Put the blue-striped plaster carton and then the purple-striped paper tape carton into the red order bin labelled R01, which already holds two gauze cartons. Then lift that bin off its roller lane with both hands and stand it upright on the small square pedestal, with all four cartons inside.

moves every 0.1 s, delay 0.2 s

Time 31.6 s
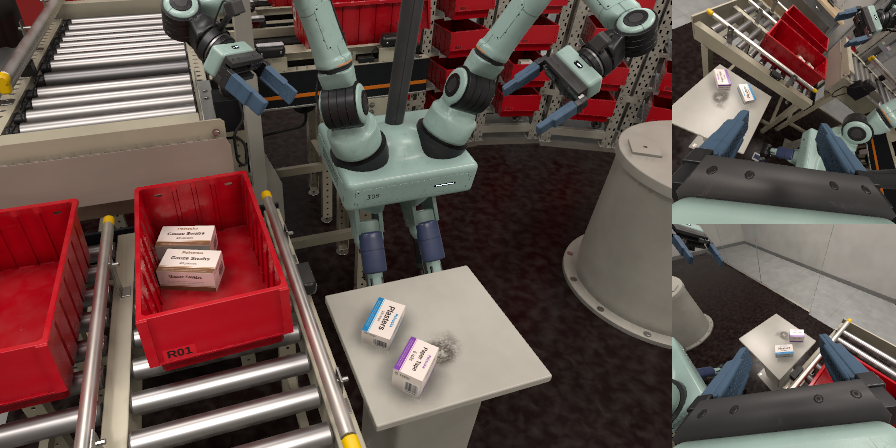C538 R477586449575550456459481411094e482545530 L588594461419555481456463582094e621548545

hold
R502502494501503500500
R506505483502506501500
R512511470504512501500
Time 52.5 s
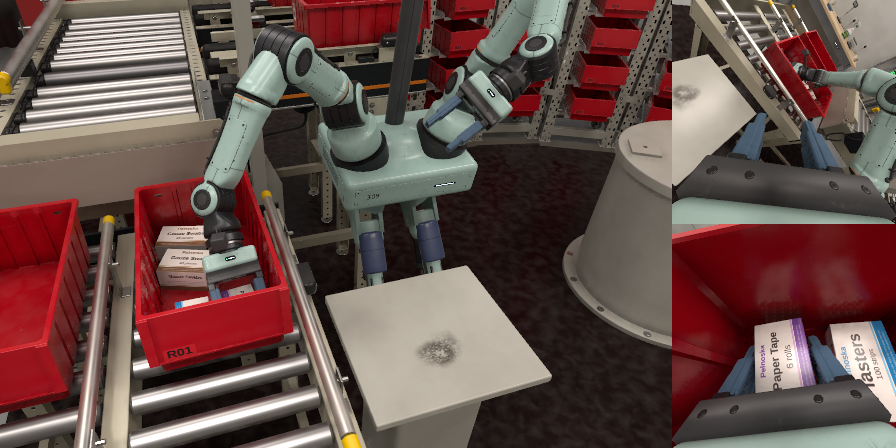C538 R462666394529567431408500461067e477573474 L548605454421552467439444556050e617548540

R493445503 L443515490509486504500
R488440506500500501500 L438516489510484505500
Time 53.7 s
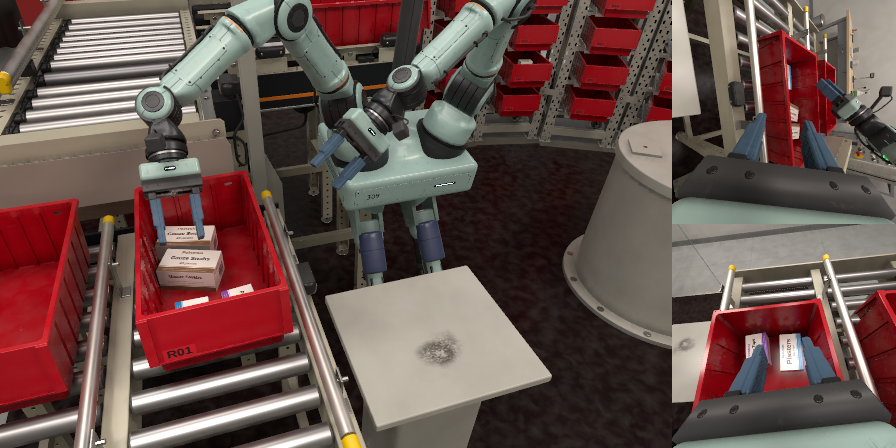C538 R435627405521568430407493465050e476558492 L493621443433555449435424503050e589554512

R453510519 L454527488508487504500
R467514513499502503500 L464523490507489503500
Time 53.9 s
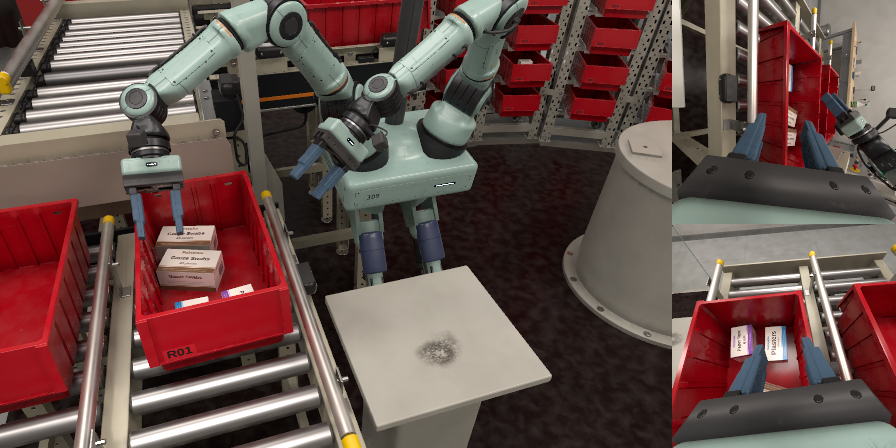C538 R426628409518568429406490466050e474560490 L484626441437556447437423493050e582559507

R482514508 L477516493
R492509503 L488508496502496502500
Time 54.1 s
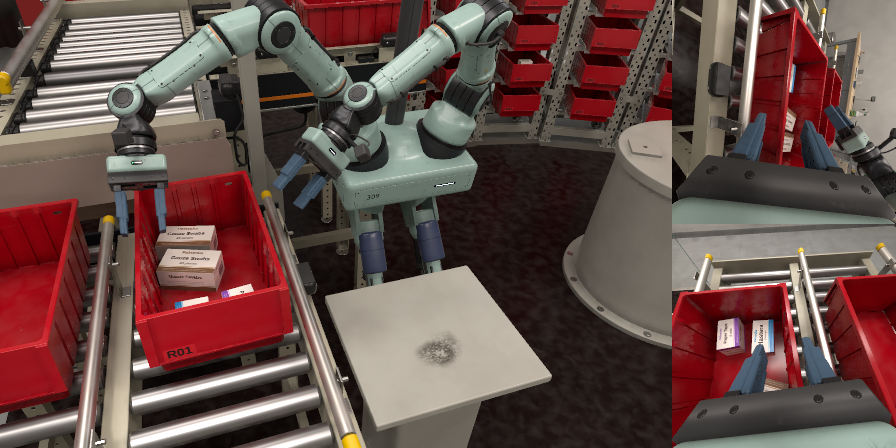C538 R418630412516568428406487468050e471563489 L477630439439557445439422485050e574563503

hold
R499502500
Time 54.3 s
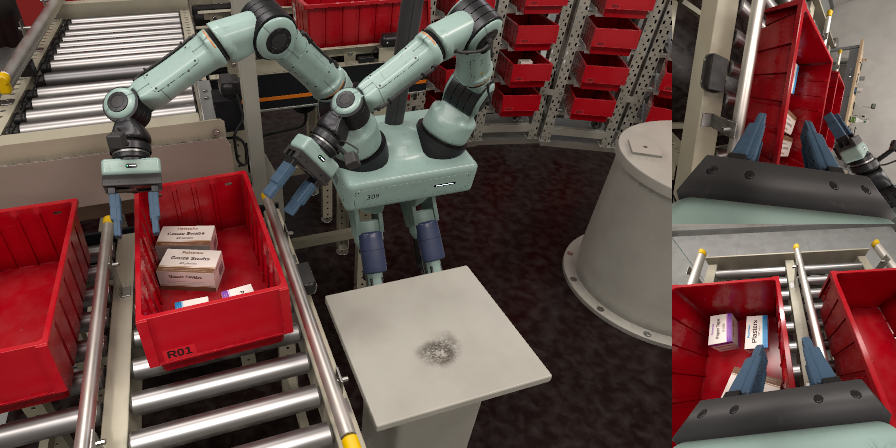C538 R415632413514567428406486468050e469565487 L473633438441558444441422481050e569567501

hold
hold
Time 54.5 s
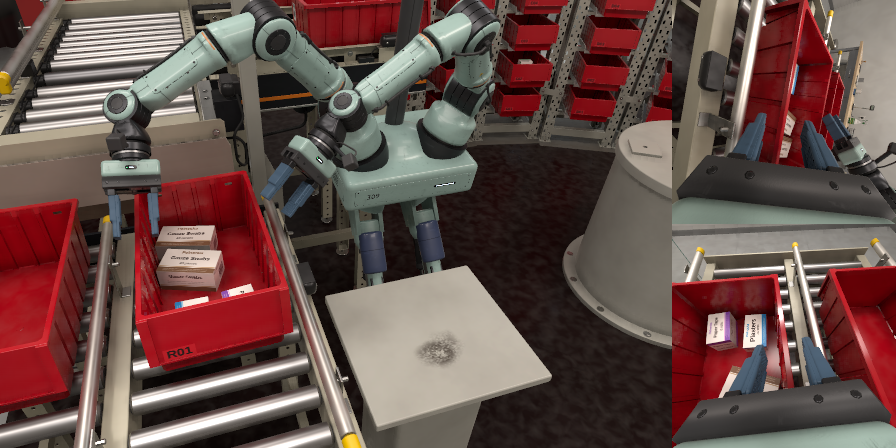C538 R415632413514567427406486469050e469566487 L473633438441558444442421480050e568567500

R501506494 L495505496
R503512488 L490510491
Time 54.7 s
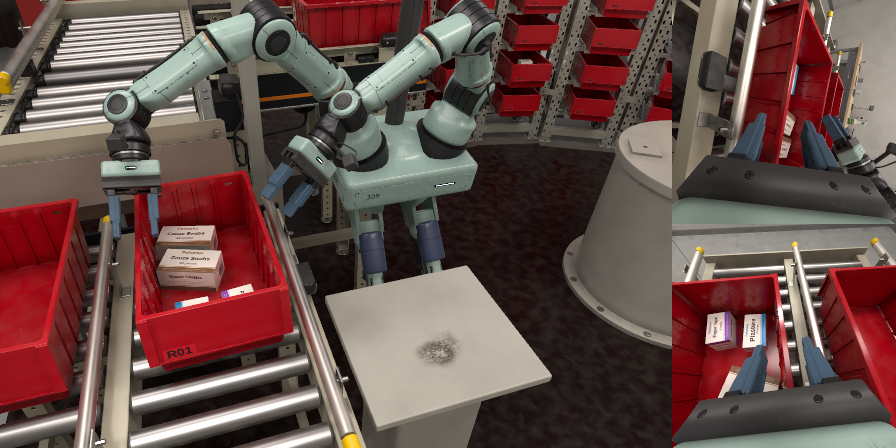C538 R414633413514567427406486469050e469566487 L473633438441558444442421480050e568567500

R504519481 L484515486
R504523477 L482517483
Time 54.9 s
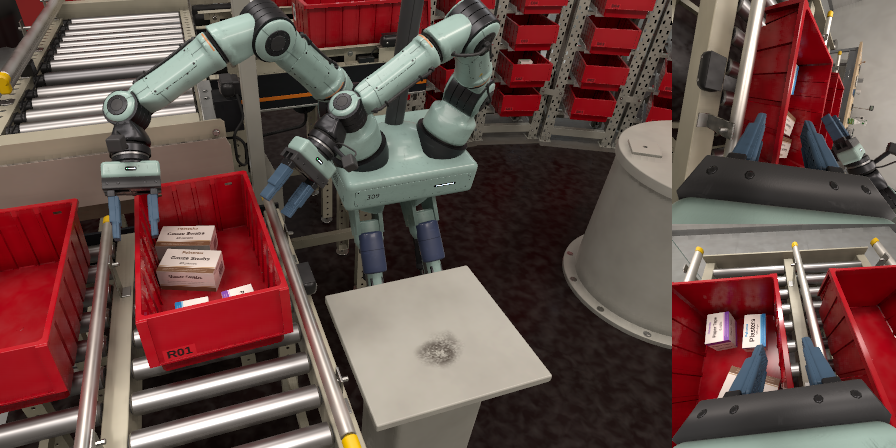C538 R415633413514567427406486469050e468566487 L472634437441558444442421480050e568568500

R504523478e499517482 L483516484
R503519482 L486513487
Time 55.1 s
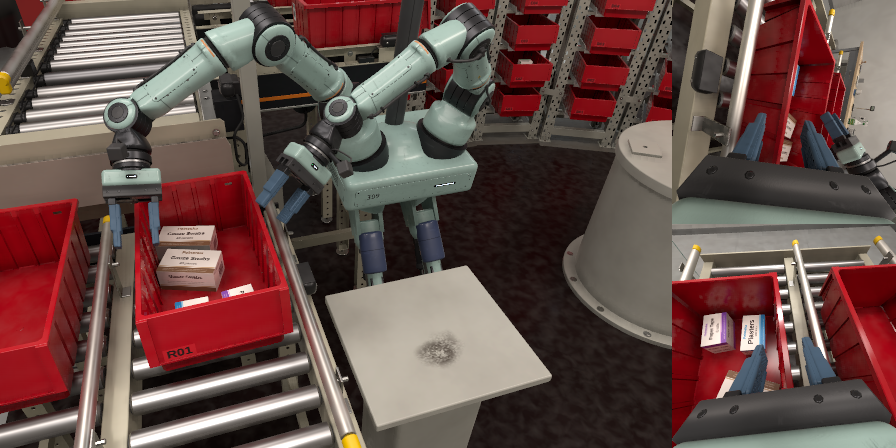C538 R415636410514567428406486469050e468567485 L469636435441558444442421480050e566570499

R502512488 L491508492
L495504496
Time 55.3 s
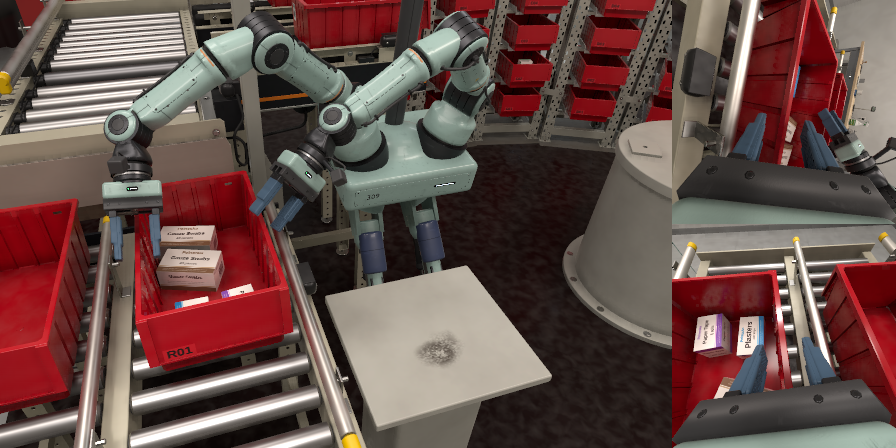C538 R416640406514567428406486468050e468570482 L467639432441558444442421480050e563573497

hold
R500501499500500500460 L499501500500500500460
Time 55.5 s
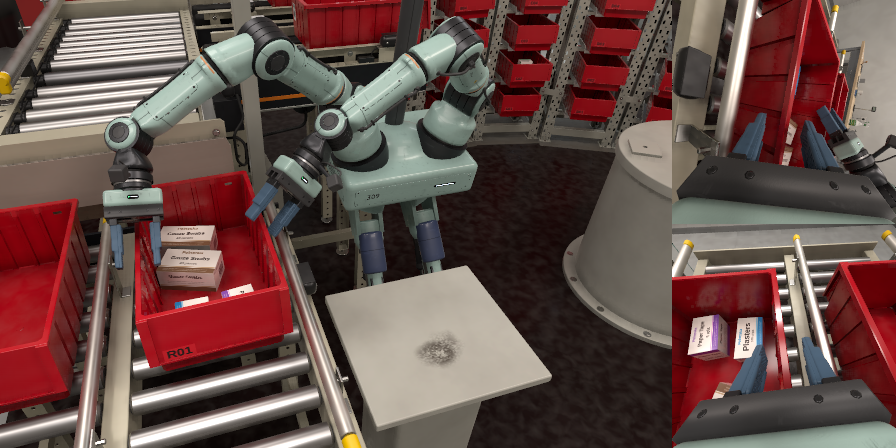C538 R416642404514567428406486469050e468572480 L465640431441558444442421480050e561576496

R500500500500500500460 L500500500500500500460
R500500500500500500460 L500500500500500500460
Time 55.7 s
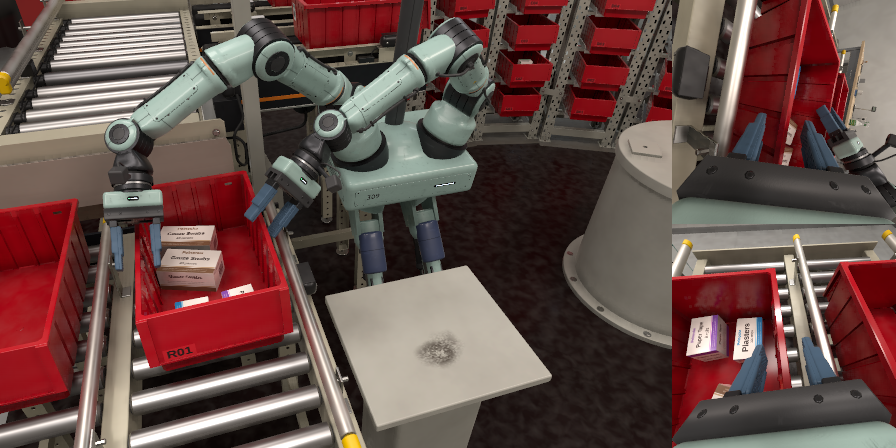C538 R416642404514567427406486469050e468573480 L465640431441558444442421480050e561576496

R500500500500500500482 L499499499500500500481
R499500500 L499498499
